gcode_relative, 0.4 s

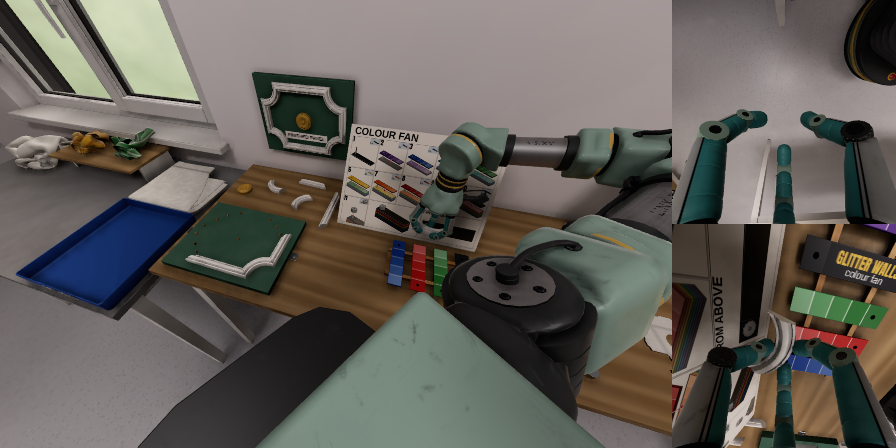R 238 -500 85, 0 0 -100, -29 96 0, 25, tips 0 -21 147, 17 10 146, -18 11 146. L 523 481 72, 0 0 -100, -54 -84 0, 45, tips 0 30 147, 26 -15 146, -26 -15 146. Base. Head -39 47. Camera 83 -52 541, 53 -43 -73, -63 -77 0

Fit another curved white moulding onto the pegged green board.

T1 G91 G1 X0.3 Y0.3 Z0.1 A0.0 B0.0 C0.0 S10.1
T2 G91 G1 X0.3 Y0.2 Z-0.3 A0.0 B0.0 C0.0 S44.9
M100 (base) 97.9 66.3 -0.2
